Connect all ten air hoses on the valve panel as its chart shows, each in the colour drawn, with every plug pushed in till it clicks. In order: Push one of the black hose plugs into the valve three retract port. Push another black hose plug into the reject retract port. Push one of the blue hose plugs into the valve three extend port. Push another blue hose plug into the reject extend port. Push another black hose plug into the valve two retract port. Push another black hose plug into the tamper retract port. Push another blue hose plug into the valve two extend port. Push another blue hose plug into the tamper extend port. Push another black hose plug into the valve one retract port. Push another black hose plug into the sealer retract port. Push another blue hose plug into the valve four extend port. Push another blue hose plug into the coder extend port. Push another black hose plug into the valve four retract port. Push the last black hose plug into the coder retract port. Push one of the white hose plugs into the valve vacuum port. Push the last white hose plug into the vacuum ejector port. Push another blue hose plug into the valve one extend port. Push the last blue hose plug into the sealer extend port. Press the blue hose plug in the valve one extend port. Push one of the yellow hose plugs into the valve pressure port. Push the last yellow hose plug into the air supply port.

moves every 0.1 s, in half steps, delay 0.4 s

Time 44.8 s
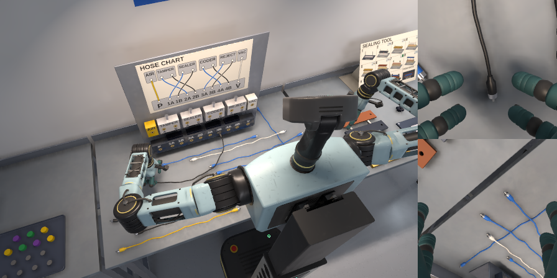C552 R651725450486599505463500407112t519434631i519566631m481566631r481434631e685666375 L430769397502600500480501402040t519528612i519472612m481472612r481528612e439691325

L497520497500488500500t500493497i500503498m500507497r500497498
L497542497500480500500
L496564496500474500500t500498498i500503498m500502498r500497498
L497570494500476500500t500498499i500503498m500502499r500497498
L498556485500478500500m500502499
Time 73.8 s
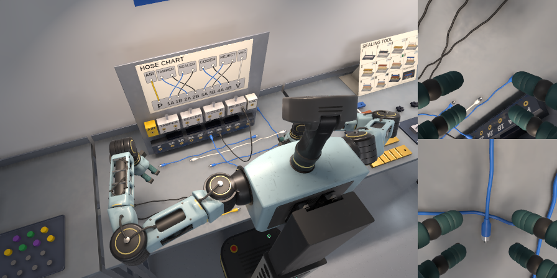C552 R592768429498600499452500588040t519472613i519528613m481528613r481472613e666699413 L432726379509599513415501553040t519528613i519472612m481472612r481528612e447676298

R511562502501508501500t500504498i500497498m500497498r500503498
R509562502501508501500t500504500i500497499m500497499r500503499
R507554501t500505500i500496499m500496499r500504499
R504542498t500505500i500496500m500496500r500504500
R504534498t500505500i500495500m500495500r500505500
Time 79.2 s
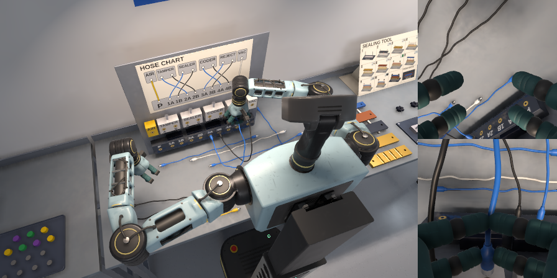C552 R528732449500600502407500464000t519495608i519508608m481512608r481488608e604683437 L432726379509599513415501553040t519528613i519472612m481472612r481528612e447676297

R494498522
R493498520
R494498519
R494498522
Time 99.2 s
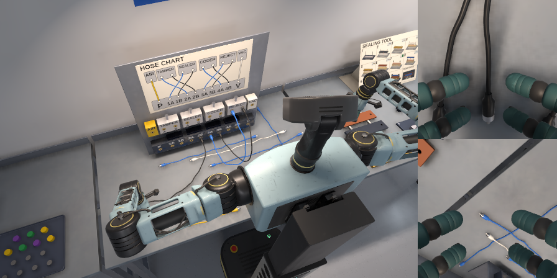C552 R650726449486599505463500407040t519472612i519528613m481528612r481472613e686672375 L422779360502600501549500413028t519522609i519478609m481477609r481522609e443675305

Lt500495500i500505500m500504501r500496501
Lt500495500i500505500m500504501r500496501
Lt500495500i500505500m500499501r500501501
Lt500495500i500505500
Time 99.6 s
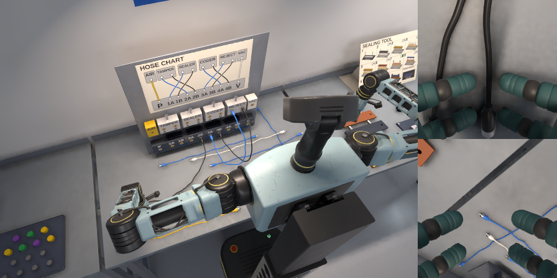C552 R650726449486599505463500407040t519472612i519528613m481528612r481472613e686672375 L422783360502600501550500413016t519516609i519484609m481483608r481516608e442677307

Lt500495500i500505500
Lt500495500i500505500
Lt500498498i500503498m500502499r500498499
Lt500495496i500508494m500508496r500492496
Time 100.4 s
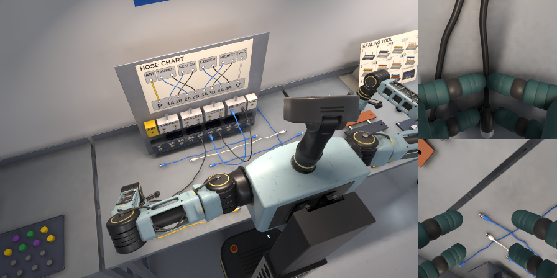C552 R650726449486599506463500407040t519472612i519528613m481528612r481472613e686672375 L423783360502600501550500413000t519507610i519491610m481486608r481514608e442677307

L517416520500520500500
L535404542500540503500
L554404565500562503500
L570410584499580501500
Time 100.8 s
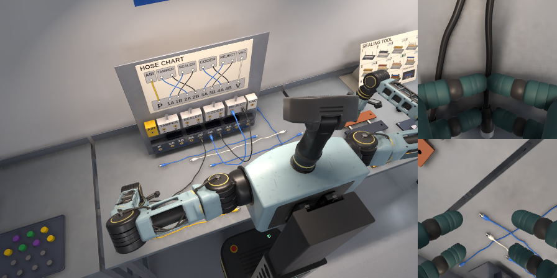C552 R650726449486599505463500407040t519472612i519528613m481528612r481472613e686672375 L423783360502600501550500413000t519506608i519493608m481488608r481512608e442676307

L577414597499592501500r500488491
L580414602499596501500
L582414601499598501500
L582414601501596501500
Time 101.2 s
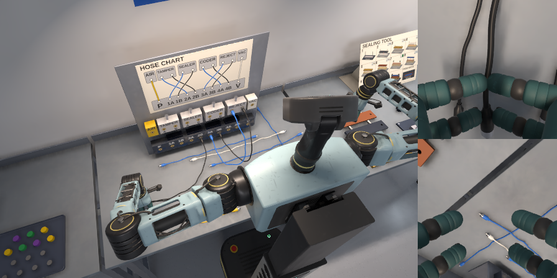C552 R650726449486599506463500407040t519472612i519528613m481528612r481472613e686672375 L426769366501600501534501406000t519506608i519493608m481488608r481512608e444673303

L582414601501598501500
L582414601501596501500
L582414601501596501500
L582414601501596501500e487512613
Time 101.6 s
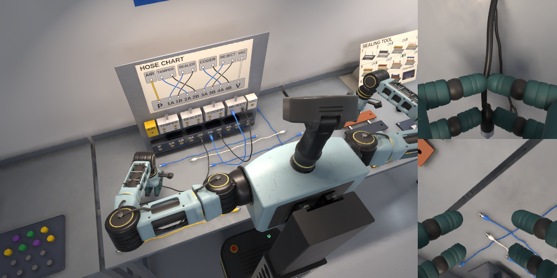C552 R650726450486599505463500407040t519472612i519528613m481528612r481472613e686672375 L438756381500600500485500401000t519506608i519493608m481488608r481512608e441675309

Re500504500 L582416601501596501500e495502619
L568430601501586501500
L546454604501568501500
L521482597501544499500
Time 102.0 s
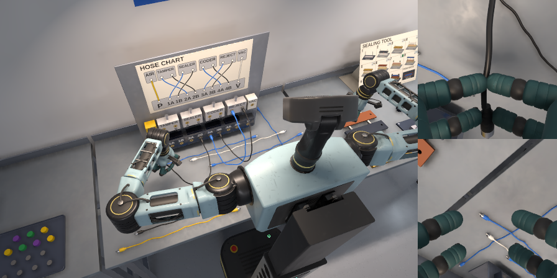C552 R650726449486599505463500407040t519472612i519528613m481528612r481472613e686672375 L451742398499600500437500423000t519506608i519493608m481488608r481512608e438679323

L501504582
L492512557
L490512532
hold
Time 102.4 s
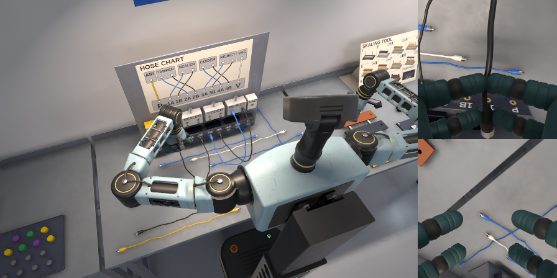C552 R650726450486599506463500407040t519472612i519528613m481528612r481472613e686673375 L462731414499600501408500461000t519506608i519493608m481488608r481512608e437680342

L497502500501500501500
L500500497501500501500
hold
hold
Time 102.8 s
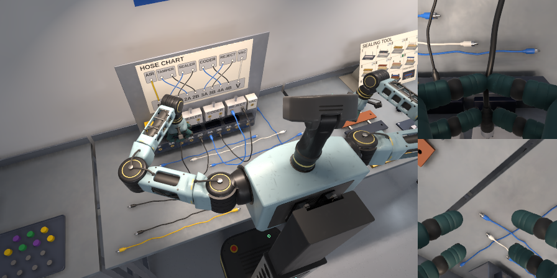C552 R650726450486599505463500407040t519472612i519528613m481528612r481472613e686673375 L462731426500600501404500471000t519506608i519493608m481488608r481512608e439681352

hold
hold
hold
hold
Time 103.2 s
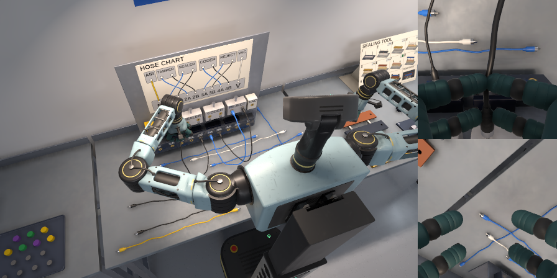C552 R650726449486599505463500407040t519472612i519528613m481528612r481472613e686673375 L462732426500600502404500471000t519506608i519493608m481488608r481512608e439681352

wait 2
L497498503
L493498507
L492498515
L492498517
L493498520
L493498520
L493498520
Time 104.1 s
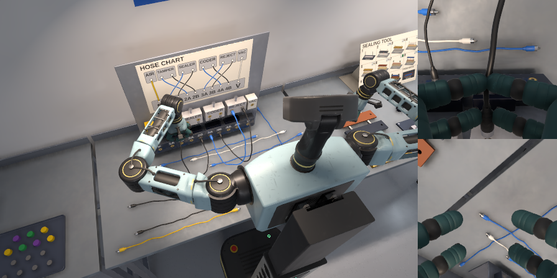C552 R650726449486599505463500407040t519472612i519528613m481528612r481472613e686673375 L462732426500600502404500471000t519506608i519493608m481488608r481512608e439681353

L491498522
L491500522
L491500522
hold
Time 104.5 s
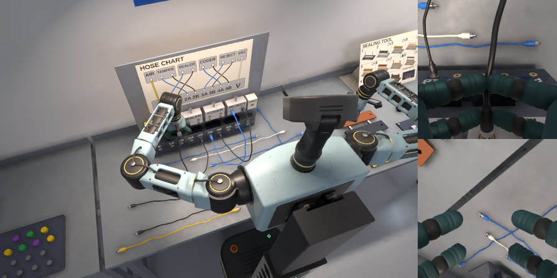C552 R650726449486599505463500407040t519472612i519528613m481528612r481472613e686673375 L460732430500600501404500471000t519506608i519493608m481488608r481512608e440681355

hold
L496502504
L499500499
L499500499
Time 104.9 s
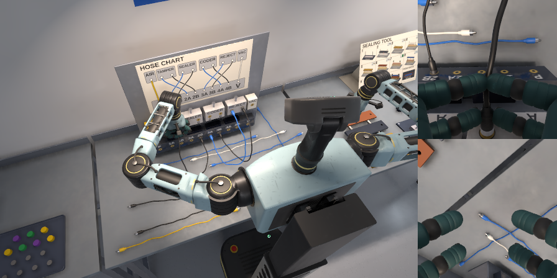C552 R650726449486599506463500407040t519472612i519528613m481528612r481472613e686673375 L460731431499600502404500471000t519506608i519493608m481488608r481512608e441682357

L499500499
hold
hold
hold
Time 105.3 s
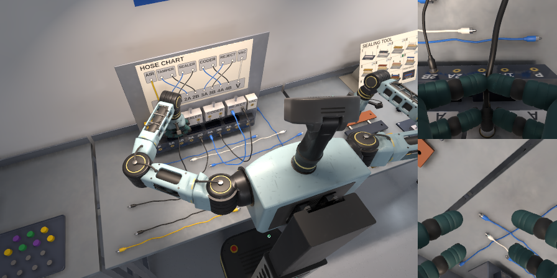C552 R650726449486599506463500407040t519472612i519528613m481528612r481472613e686673375 L460731432499600502404500471000t519506608i519493608m481488608r481512608e441682357

Lt500494495i500510492m500510493r500490492
Lt500502498i500501497m500503497r500497497
Lt500511500i500491500m500495500r500505500
Lt500513501i500487501m500492501r500508501
Lt500512501i500487501m500492501r500508501
Lt500505501i500493501
Lm500498500r500502500
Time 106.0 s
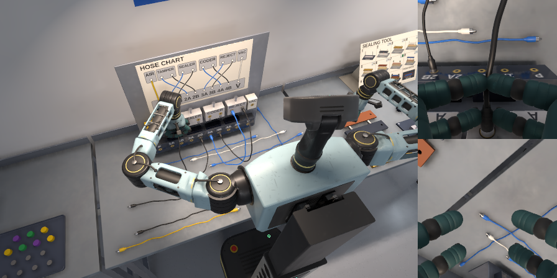C552 R650726449486599505463500407040t519472612i519528613m481528612r481472613e686673375 L460732432500600502404500471000t519507608i519493608m481488608r481512608e441682357

hold
Lm500501500
hold
hold
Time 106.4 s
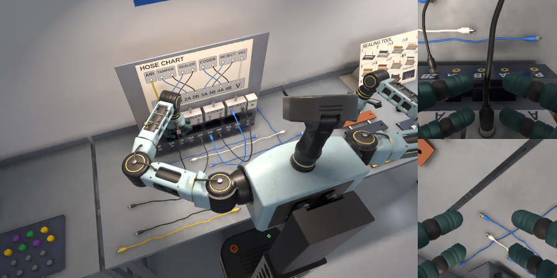C552 R650726450486599505463500407040t519472612i519528613m481528612r481472613e686673375 L460732432500600502404500471024t519520609i519480609m481480609r481520609e441682357

hold
hold
L500484494t500508503i500492504m500491504r500508504
L502470491
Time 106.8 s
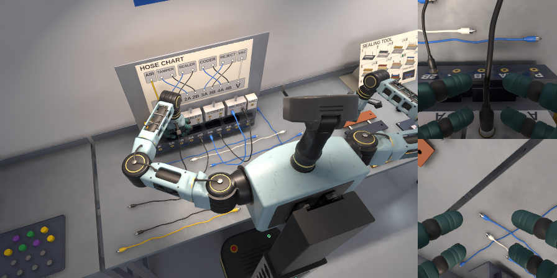C552 R650726449486599505463500407040t519472612i519528613m481528612r481472613e686673375 L460732432500600502404500471024t519520609i519480609m481480609r481520609e441682357

L510454480501500501500
L519448466504498501500
L526458459
L528474458504498501500
L520488469501498501500
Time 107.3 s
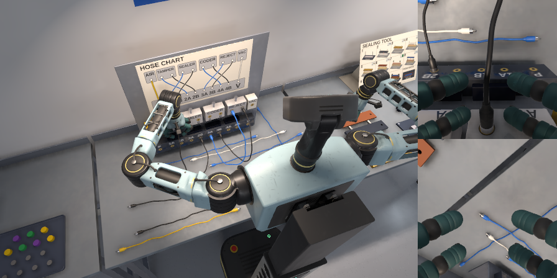C552 R650726450486599505463500407040t519472612i519528613m481528612r481472613e686673375 L460731432500600502404500471031t519524611i519476611m481477611r481523611e441681357

L510496482
hold
hold
hold
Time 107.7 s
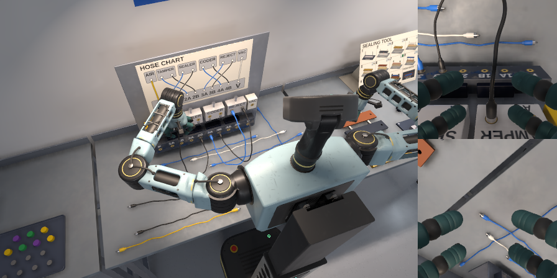C552 R650726449486599505463500407040t519472612i519528613m481528612r481472613e686673375 L463723427499600504405500470040t519528612i519472613m481472612r481528613e439679353

hold
hold
hold
hold
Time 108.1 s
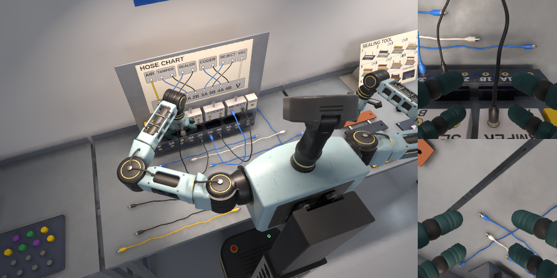C552 R650726450486599505463500407040t519472612i519528613m481528612r481472613e686673375 L465723425498600504405499469040t519528612i519472613m481472612r481528613e439679351

L498500496
hold
hold
L500498497
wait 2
B499504500
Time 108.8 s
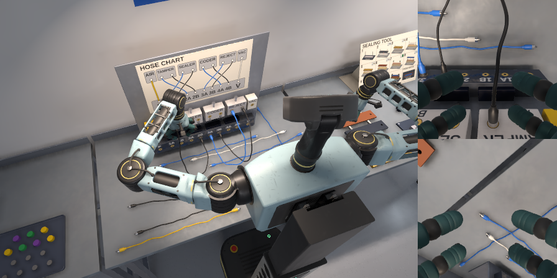C552 R650726450486599505463500407040t519472612i519528613m481528612r481472613e686673375 L465723425498600504405500469040t519528612i519472613m481472612r481528613e439679351

B495516501
B490532502
B486544503
B485548503
B486543503
B491530502
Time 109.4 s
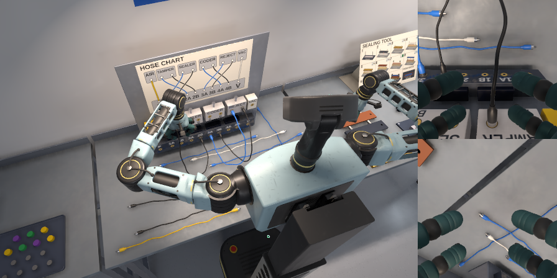C552 R650726449485599505463499407040t519472612i519528613m481528612r481472613e684673374 L464723424498600504405499469040t519528612i519472613m481472612r481528613e437679350

hold
hold
hold
hold
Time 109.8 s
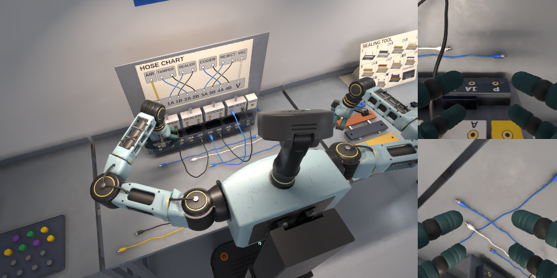C552 R630725437486599506464500407040t519472612i519528613m481528612r481472613e668673364 L445723410499600505405500468040t519528612i519472613m481472612r481528613e421679337

hold
hold
hold
hold
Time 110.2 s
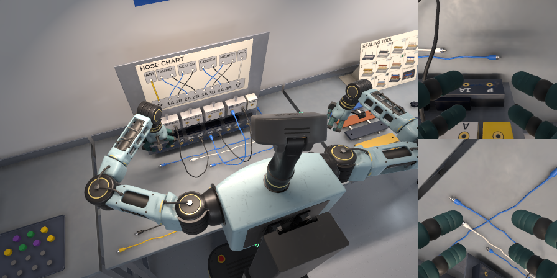C552 R630727437485599505464499407040t519472612i519528613m481528612r481472613e666673362 L445723410498600504405499468040t519528612i519472613m481472612r481528613e419679336

hold
hold
hold
hold
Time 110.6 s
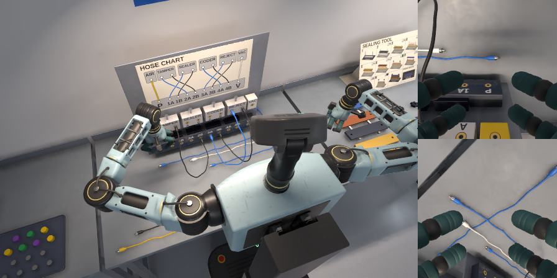C552 R628725436486599506464500407040t519472612i519528613m481528612r481472613e666673362 L443723409498600504405500468040t519528612i519472613m481472612r481528613e419679335

hold
L499502499
L499518504
L496542510
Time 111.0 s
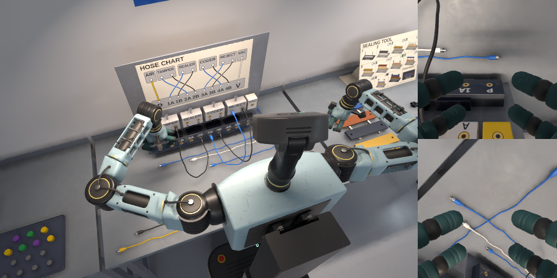C552 R629726436486599505464500407040t519472612i519528613m481528612r481472613e666673362 L444723409498600504405499468040t519528612i519472613m481472612r481528613e419679336

L491578519
L487608529
L483634533
L486648533501500499500
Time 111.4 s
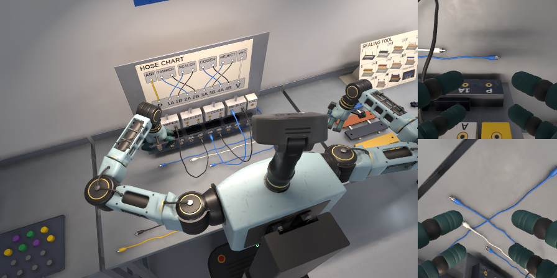C552 R629726436486599505464500407040t519472612i519528613m481528612r481472613e666673362 L443723409498600504405500468040t519528612i519472613m481472612r481528613e419679336

L489652525
L492646515e517546523
L496620504e514534518
L497590500e511526512
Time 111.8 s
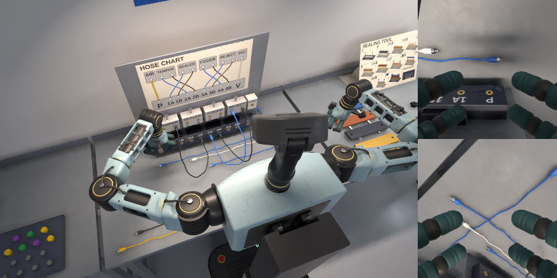C552 R629726436486599505464500407040t519472612i519528613m481528612r481472613e666673362 L442738414498600503405500468040t519528612i519472613m481472612r481528613e420684339

L499554499
L500526497501500501500
hold
hold
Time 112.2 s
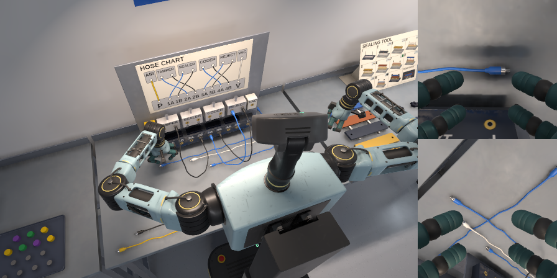C552 R629726436486599505464500407040t519472612i519528613m481528612r481472613e666673362 L440759417499600503405500468040t519528612i519472613m481472612r481528613e423692342

hold
L498520509t500497497i500503497m500503497r500497497
L495540520i500507496m500507496r500493496
L496562529t500497498m500503498r500496498
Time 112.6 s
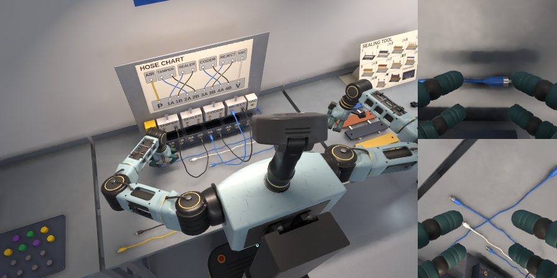C552 R629726436486599505464500407040t519472612i519528613m481528612r481472613e666673362 L440768417499600504405500468040t519528612i519472613m481472612r481528613e423694343

L496570526t500496499i500502498m500503498r500498498
L499566510t500499500i500502499r500497499
L504552493t500496498i500507497m500507497r500492496
L511534467i500504498m500504498r500496498
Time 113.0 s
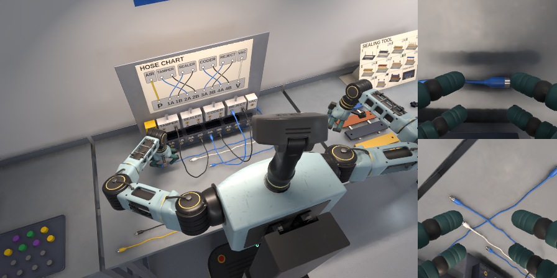C552 R629726436486599505464500407040t519472612i519528613m481528612r481472613e666673362 L440769418499600504405500468037t519526611i519473612m481473611r481527612e424695345

L518516447t500494497i500508496m500508496r500493496
L521506432t500500501i500497502m500499502r500503502
L520496430
L517476442
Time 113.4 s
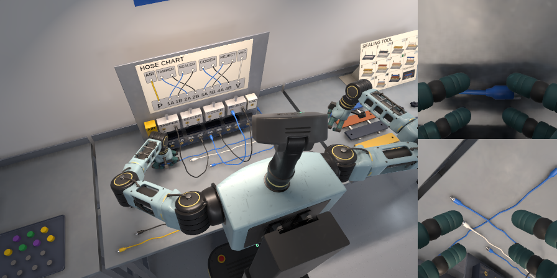C552 R629726436486599505464500407040t519472612i519528613m481528612r481472613e666673362 L440781422499600503405500468027t519523609i519479608m481478608r481521609e428699349

L512458460499494499500m500497501
L507450480499470499500i500499500m500499500
L503454494497442497500e493480496
L501468501497420497500
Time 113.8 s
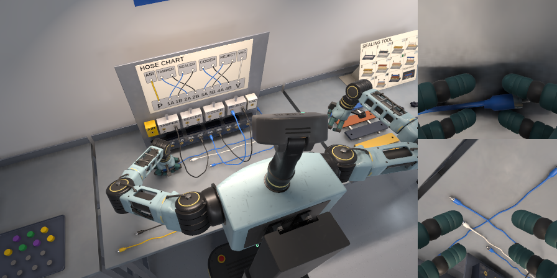C552 R629726436486599505464500407040t519472612i519528613m481528612r481472613e666673362 L443783413498600504405500468023t519520608i519481608m481481608r481519608e425699342

L500476506497408497500
L500484506497404497500
L499486504497404497500
L500486503500404497500
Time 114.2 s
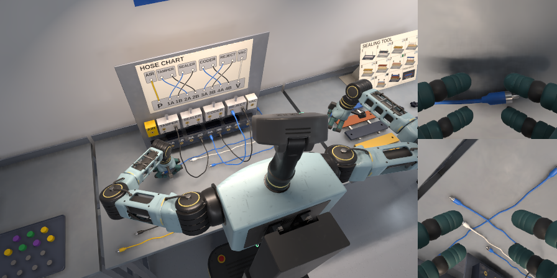C552 R629726436486599505464500407040t519472612i519528613m481528612r481472613e666673362 L445776408498600504410500457026t519521609i519479609m481479609r481521609e422696337

L500486503500404497500
L502486504500402497500
L500486506500402497500
L500486506500402497500
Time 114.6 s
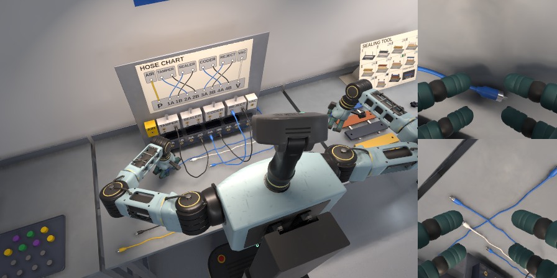C552 R629726436486599505464500407040t519472612i519528613m481528612r481472613e666673362 L445773409499600501443500418026t519521609i519479609m481479609r481521609e422696339

L502486504501404496500e500498503
L500486503501412496500
L500488503500424497500
L499492501501448499500
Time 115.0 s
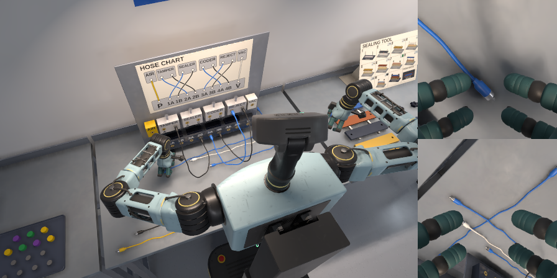C552 R629726436486599505464500407040t519472612i519528613m481528612r481472613e666673362 L445771410499600500486500401026t519521609i519479609m481479609r481521609e423697339

L500496500
hold
hold
hold
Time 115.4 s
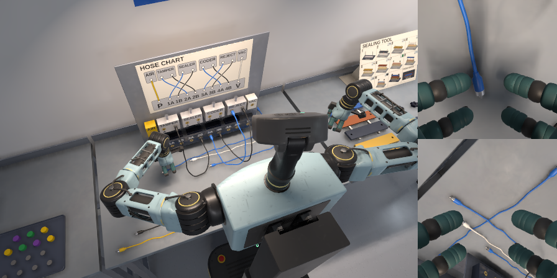C552 R629726436486599505464500407040t519472612i519528613m481528612r481472613e666673362 L445769411501600501541500409026t519521609i519479609m481479609r481521609e423697339

L500500497500500500500
hold
hold
hold
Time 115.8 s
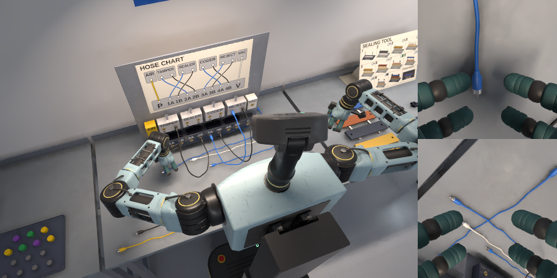C552 R629726436486599505464500407040t519472612i519528613m481528612r481472613e666673362 L445768411501600501552500415026t519521609i519479609m481479609r481521609e423697339

hold
hold
hold
L499502499
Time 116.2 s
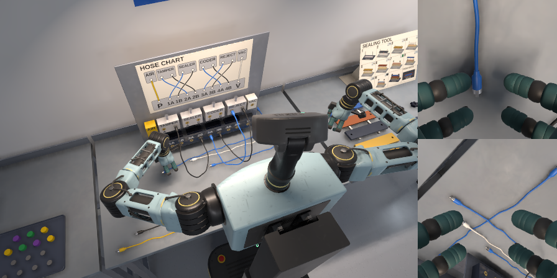C552 R629726436486599505464500407040t519472612i519528613m481528612r481472613e666673362 L445768411501600501552500415026t519521609i519479609m481479609r481521609e423697339

L499512504
L498528511
L497546519
L496560523500502500500
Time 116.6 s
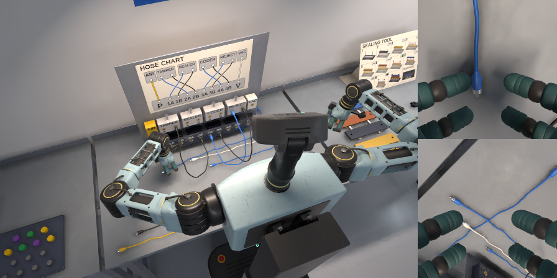C552 R629726436486599505464500407040t519472612i519528613m481528612r481472613e666673362 L445768411501600501552500415026t519521609i519479609m481479609r481521609e423697339

L497560519
L498554511
L497544503
L499536499
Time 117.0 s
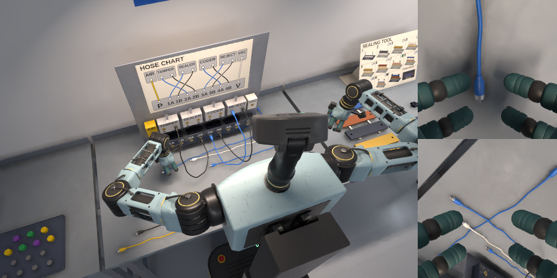C552 R629726436486599505464500407040t519472612i519528613m481528612r481472613e666673362 L445772413502600501552500415026t519521609i519479609m481479609r481521609e424698341

L500524497
hold
hold
hold
